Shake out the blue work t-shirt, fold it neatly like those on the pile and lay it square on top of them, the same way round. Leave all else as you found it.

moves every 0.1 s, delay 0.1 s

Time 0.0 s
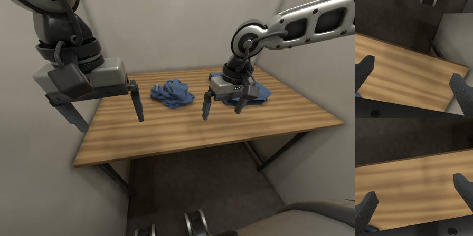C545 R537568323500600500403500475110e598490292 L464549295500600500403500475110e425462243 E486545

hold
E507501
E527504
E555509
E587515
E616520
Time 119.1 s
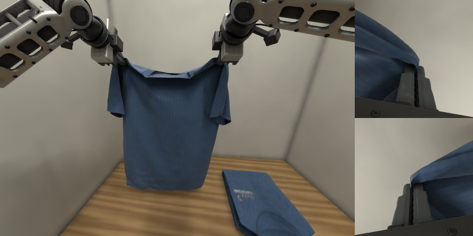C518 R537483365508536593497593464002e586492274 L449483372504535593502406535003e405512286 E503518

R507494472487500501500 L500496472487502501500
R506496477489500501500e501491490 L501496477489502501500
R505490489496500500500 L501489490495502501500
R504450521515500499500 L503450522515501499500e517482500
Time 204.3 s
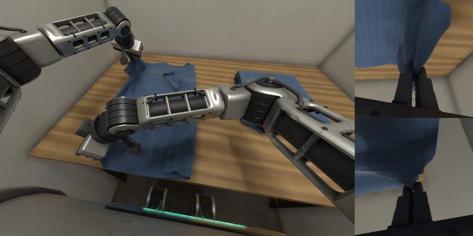C552 R434579288425566504495500400003e546544297 L447571399486581558404474513007e413527308 E508552

R514498498500500501500 L523496497501500505500e515494507
R513500498 L523499497501500506500
R513503498500500501500 L522502497501500506500
R513504498 L522505496501500506500
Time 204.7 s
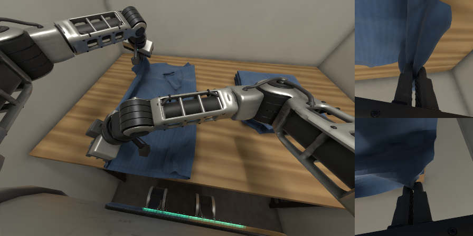C552 R441579287424564504495500400003e554545298 L458570398479578559407466513006e422526311 E508552

R512505499 L522508496501500506500
R512507499 L522509496500500506500
R511507498e511502499 L522510497500500505500
R511506498e510501499 L522510498501500505500
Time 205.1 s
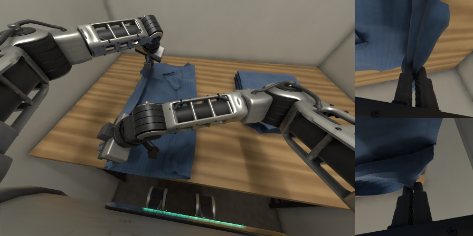C552 R446582286423564504495500400003e559547297 L467573396473576559410458512006e430527313 E508552

R510506498e509501499 L521511498501500506500
R509508498 L520513498501500506495
R509508498 L519514497500500505500
R509509498 L518514497500500505500
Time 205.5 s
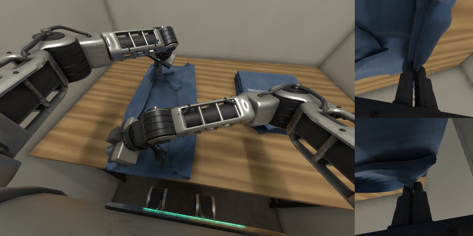C552 R449584285423564504495500400003e562547297 L475578396467573560413451512005e438529315 E508552

R509510499 L517516497500500505500
R508510499 L515516498501500505500
R506507499 L511512499501500504500
R503505499 L507509498
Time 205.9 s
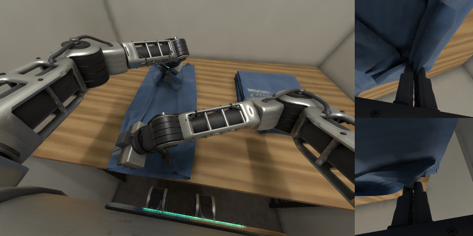C552 R453588285423564504495500400003e566550295 L482585394462570560417445511005e449534315 E508552

L503504499500500501500
hold
hold
L500500500
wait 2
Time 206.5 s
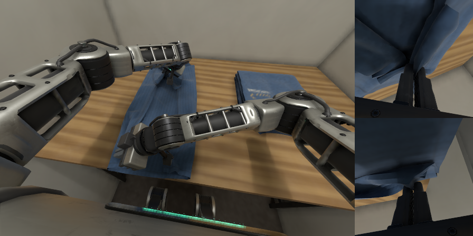C552 R453589285423564504495500400003e567551295 L483586394461570560418444511004e451534314 E508552

L503500499
L506501499
L509502498
L510502498
L510502497
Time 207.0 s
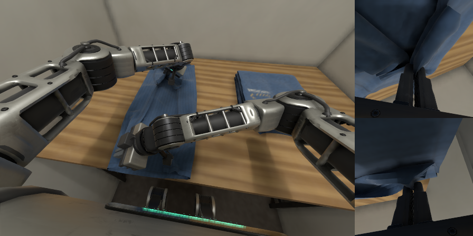C552 R453589285423564504495500400003e567550295 L486586394461570560418444511005e454535314 E508552

L510502496e508498499
L508502497
L505501498
L503501499
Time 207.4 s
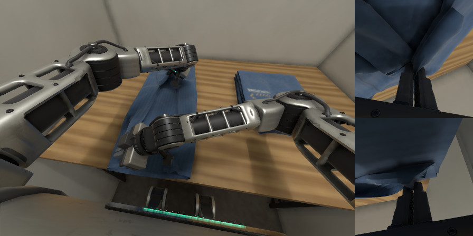C552 R453589285423564504495500400003e567550295 L489587393461570560418444511005e456535314 E508552

hold
hold
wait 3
R499498500
R498495500500500502500 L501500499
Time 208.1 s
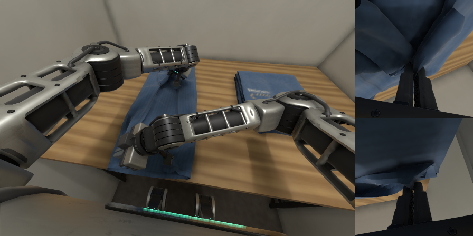C552 R453589285423564504495500400003e566550295 L490587392461570560418444511005e457535314 E508552

R497491500500500503500 L502500499
R496488500500500504500 L503500499
R497487500501500504500 L503500499
R499487500501500505500 L503500499
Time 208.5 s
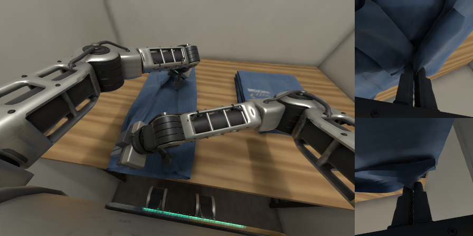C552 R452585285421561504495500400003e567550295 L491587392461570560418444511005e457535314 E508552

R501487500500500507500 L504501499
R502487500500500508500 L504501499
R506488500500500508500 L504501499
R508490499500500507500 L503500499
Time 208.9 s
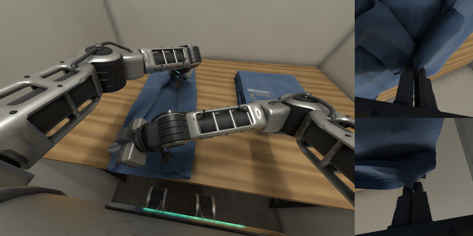C552 R452580285416554504495500400003e570552294 L492587392461570560418444511005e459535313 E508552

R507493499500500505500 L502500499
R504496499500500503500
hold
R500499500
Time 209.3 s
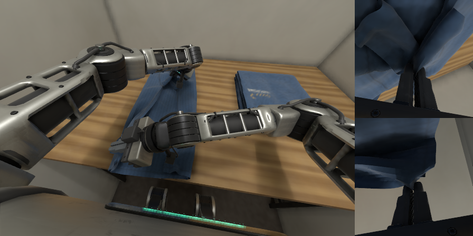C552 R455577285412547504495500400003e575554292 L493588391461570560418444511005e459535313 E508552

hold
hold
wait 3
R503501499
R506503499
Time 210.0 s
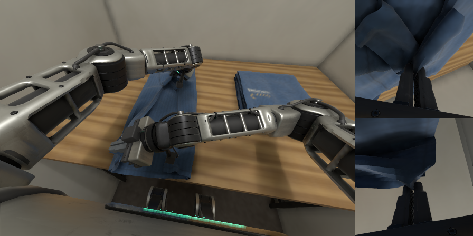C552 R455577284412547504495500400003e575554292 L493588391461570560418444511005e459535313 E508552

R509504499
R511505499
R512506498
R511507498500500499500
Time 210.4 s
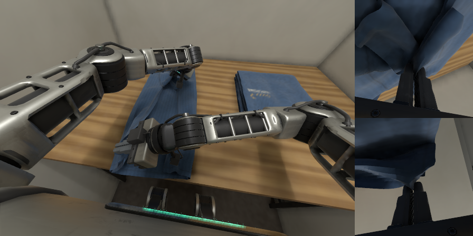C552 R459579284412547504495500400003e580555290 L493588391461570560418444511005e459535313 E508552

R511508498500500498500
R511509498500500497500
R509507499
R505505499
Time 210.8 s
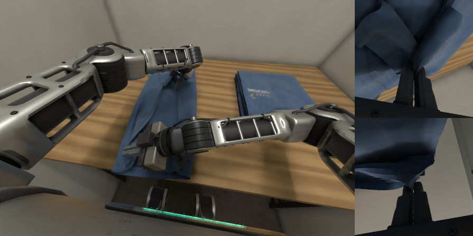C552 R463582283413549504495500400003e583555289 L493588391461570560418444511005e459535313 E508552

hold
hold
hold
hold
R500500500500500500532 L500500500500500500531
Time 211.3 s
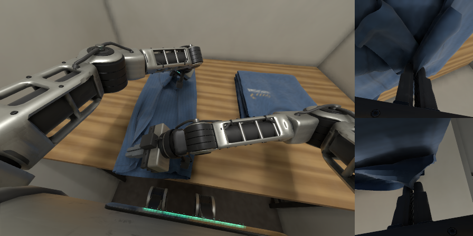C552 R465583283413550504495500400003e584555288 L493588391461570560418444511005e459535313 E508552

hold
hold
hold
R502498500500500499500 L502498498
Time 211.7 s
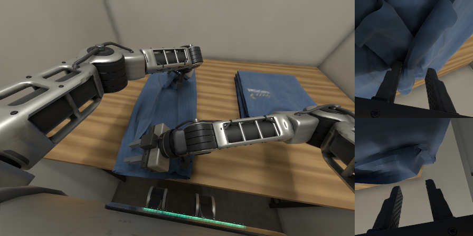C552 R465583283413550504495500400035e584555288 L493588391461570560418444511035e459535313 E508552

R506495499500500497500 L504493495
R512490498500500495500 L506487492
R518487498500500494500e511473505 L506482489
R522486499500500491500 L505479486500500499500
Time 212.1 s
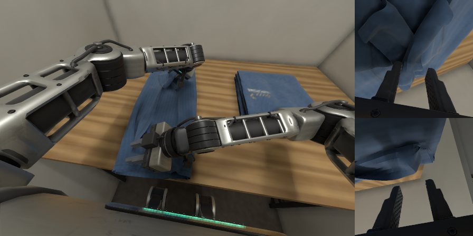C552 R467581282415553504495500400035e586551289 L494585389461570560418444511036e459534314 E508552

R525486499499500488500 L501479485499500496500
R526485498499500486500 L496480486498499494500
R526486498499500486500 L494482486498499494500
R526487499499500486500 L492482485499500494500
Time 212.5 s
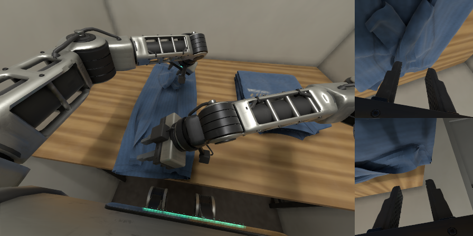C552 R479574282427568504495500400035e591531291 L495575383465573559415449512036e450528315 E508552

R527488500499500485500 L488483484499500494500e470489501
R523490500499500487500e503479497 L486486487499499495500e474489499
R516493500499500491500e503481497 L489490492499500496500
R509497500 L494495496499500498500
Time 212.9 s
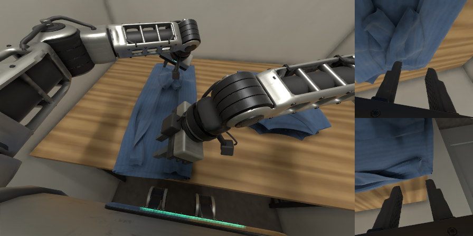C552 R489570282441580503495500400035e594521290 L490569377471576559411457512036e439525315 E508552

hold
hold
R500500501
hold
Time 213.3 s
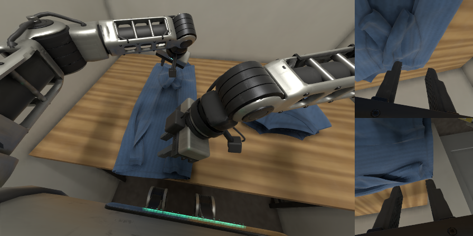C552 R491569282442582503494500400035e594519289 L489567376472576558410458512036e438524315 E508552

hold
B496500500
B486500500
B471500500
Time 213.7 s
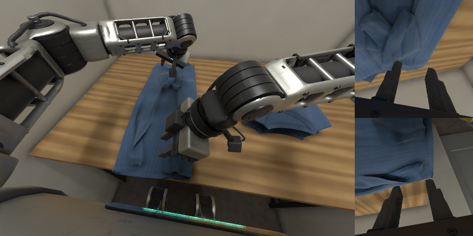C552 R491569282442582503495500400035e594519289 L489568376472577558410458512036e438524314 E508552

B456500500
B446500501
B441500501
B441500500
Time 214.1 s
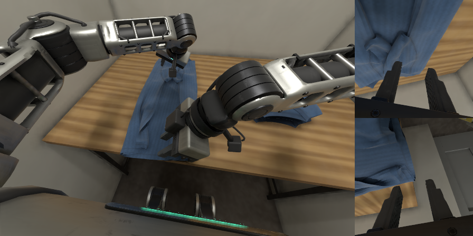C552 R491569282442582503495500400035e594519286 L489568376472576558410458512036e438524312 E508552

B445500500
B454500500
B467500501
R500500501 B482500500
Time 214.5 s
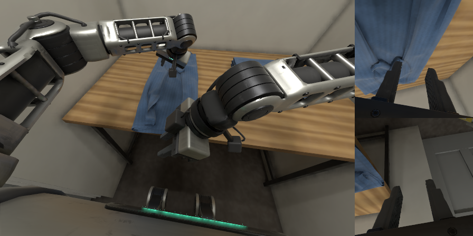C552 R491568282442582503494500400035e594519288 L489567376472576558410458512036e438524314 E508552

hold
hold
hold
hold
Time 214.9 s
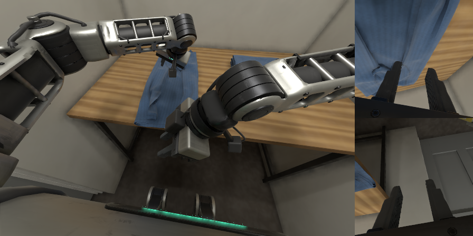C552 R491568282442582503494500400035e594519289 L489568376472576558410458512036e438524315 E508552

hold
hold
hold
R500496500e500496500 L500496500e500496500
R500490500e500490500 L500490500e500490500
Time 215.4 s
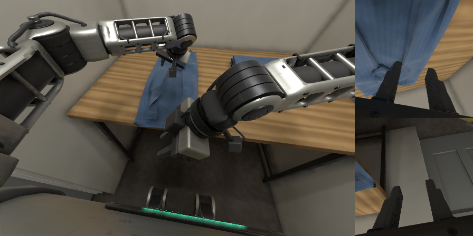C552 R491568282442582503495500400035e594519289 L489568376472576558410458512036e438524315 E508552

R500483500e500483500 L500482500e500483500
R500477500e500478500 L500477500e500478500
R500472500e500474500 L500472500e500475500
R500473500e500475500 L500473500e500475500
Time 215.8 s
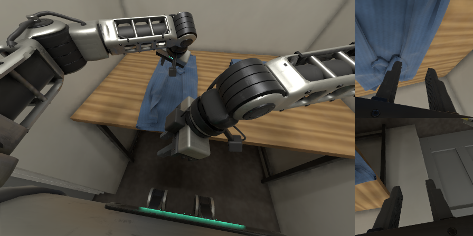C552 R491567282442582503495500400035e594520289 L489567376472576558410458512036e438525315 E508552

R500476500e500476500 L500475500e500476500
R500477500e500477500 L500477500e500477500
R500478500e500477500 L500478500e500478500
R500478500e500478500 L500479500e500478500
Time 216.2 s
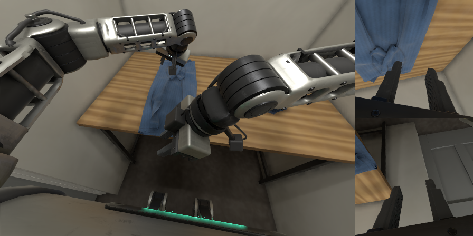C552 R491567282442582503495500400035e594518289 L489566376472576558410458512036e438524315 E508552

R500478500e500478500 L500478500e500478500
R500478500e500478500 L500478500e500478500
R500479500e500479500 L500479500e500478500
R500483500e500481500 L500483500e500480500
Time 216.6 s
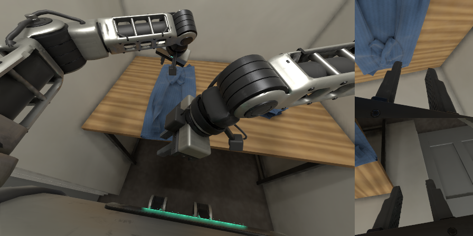C552 R491567282442582503495500400035e594518289 L489566376472576558410458512036e438524315 E508552

R500489500e500486501 L500489500e500485500
hold
hold
hold
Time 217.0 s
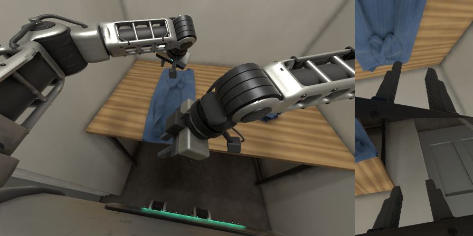C552 R491569282442582503495500400035e594520289 L489569376472576558410458512036e438525315 E508552

hold
hold
R503502504500500498500 L497502495498503500500
R506505509500500497505 L493506489496507500505
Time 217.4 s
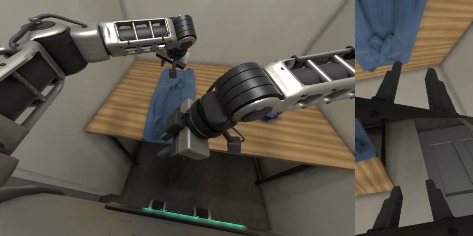C552 R491569282442582503495500400035e594520289 L489568376472577558410458513036e438525315 E508552

R509508513499501495500 L488511484494511501500
R512511516499501493500 L486514480492514501500
R513513518500501492500 L485516477490515501500
R512514518500501492500 L485517476490515501500
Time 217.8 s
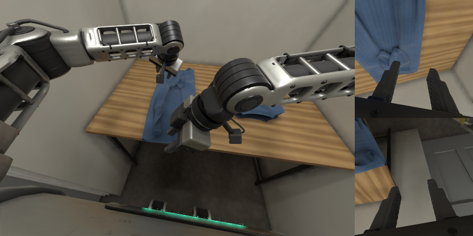C552 R495573288449586503494499400040e595520289 L484573368481582554415459532041e428526313 E508552

R512515516499501492500 L486517476491515501500
R511516515499501492500 L487517477491515501505
R510516515500501492505 L487517478490515501500
R510516516500501492504 L487519477490515501500
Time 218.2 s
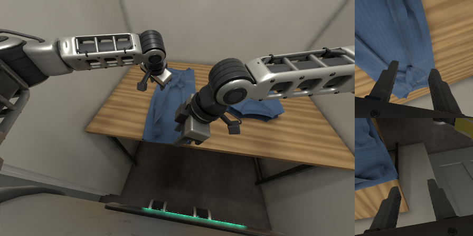C552 R500580295460591503492499400040e594520289 L478580358491588546425464556046e416529309 E508552

R510517515500501492500 L487519477490515501500
R510517514499501492500 L489518477491515501500e480501489
R509518514499501492500e490500505 L490518477491515500500
R508518514500501492500 L490519478491515501500
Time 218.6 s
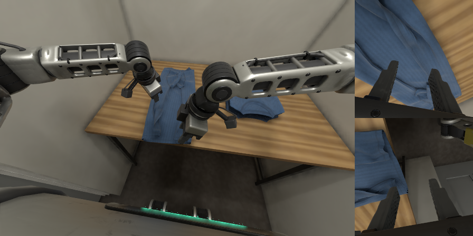C552 R504586301471596502491499400044e591521291 L473588348499594534441472575046e407530304 E508552

R507519513500501492500 L490520478491516502500
R506520512500501493505 L491521478492516502500
R506520512501501493500 L491521478493516502500
R506521511501501493497 L491522478495516503500
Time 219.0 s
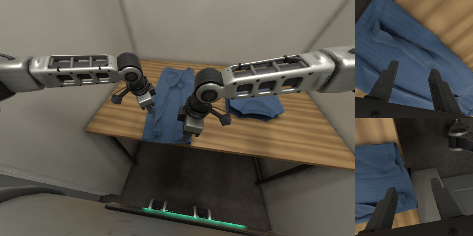C552 R507595307481598502490500401049e587522293 L469596339504597522461481590046e401532300 E508552

R506522511501501494500 L492523478495517503500
R506524512501501494500 L492523479495517503500
R505525512501502494500 L493523480495517504500
R505526511501502494500 L493523481495517504500
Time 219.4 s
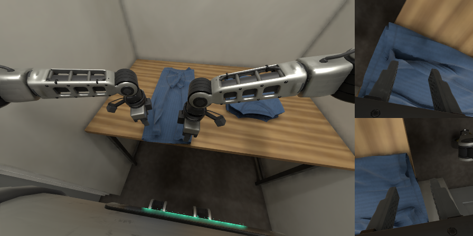C552 R510606312492600504488503401046e581527296 L465607329503599513488487599046e398536297 E508552

R505528510501501494500e487509504 L494524481495517503500
R505528508501501495500 L494524482496516503500
R503522506501501496500 L496518486497512502500
R502514504500501497500 L498511491498508502500
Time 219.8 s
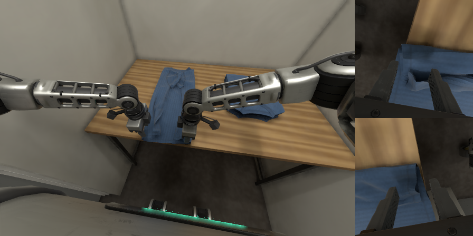C552 R512616316499600505486505401046e576530297 L463616322501600507509493599046e397539296 E508552

R501506502 L499505496
L499502499499501500500
hold
L500500500
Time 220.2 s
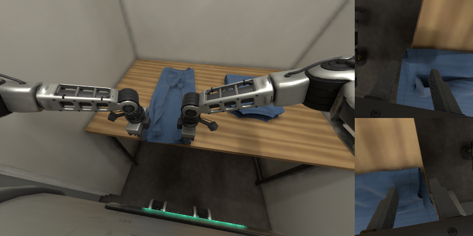C552 R512619316501600505486505401046e574533297 L462618320501600505515495599046e397540296 E508552

hold
hold
hold
R500500501
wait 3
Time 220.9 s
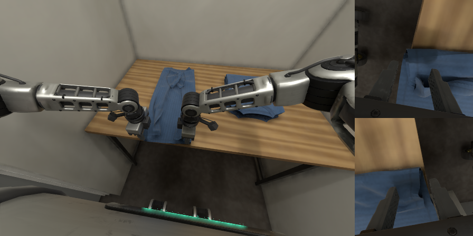C552 R512619317501600505486505401046e574533297 L463618320501600505514495599046e397540296 E508552

R500513500 L501514500
R499525501 L502526500e506509503
R499526501 L501526499e507509503
R499517501 L501517500
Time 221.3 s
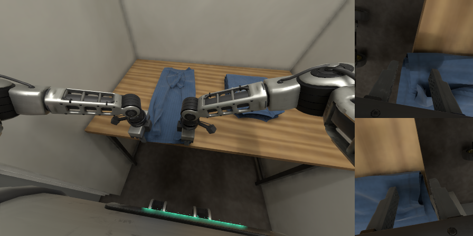C552 R512626317501600505486505401046e573538297 L463626320501600505515495599046e400543296 E508552

R499510500 L501511499
R500505500501500500492 L501505500500500500493
R500502502 L501502502
R500501504500500500490 L500501504500500500490
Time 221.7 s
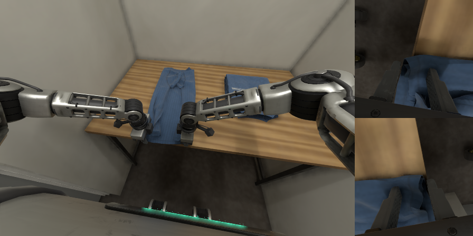C552 R511629317501600506486506401038e572539297 L463629320501600505514495599039e401544297 E508552

R500501505499500500490 L500501505500500500490
R501501505499500500493 L500501505500500500493
R501502504500500500500 L501501505
R501502504500500500492 L501502504500500500492
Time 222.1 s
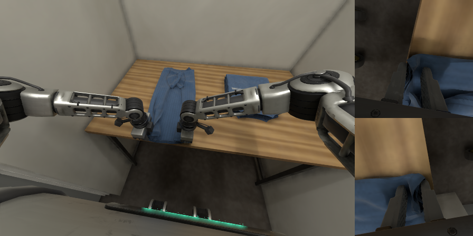C552 R511629319501600505486505401021e571540297 L464629322501600505514495599022e401544298 E508552

R500501505 L500502505
R500502505500500500495 L500502504500500500494
R500502505 L500502505
R501502504500500500495 L500502504500500500495
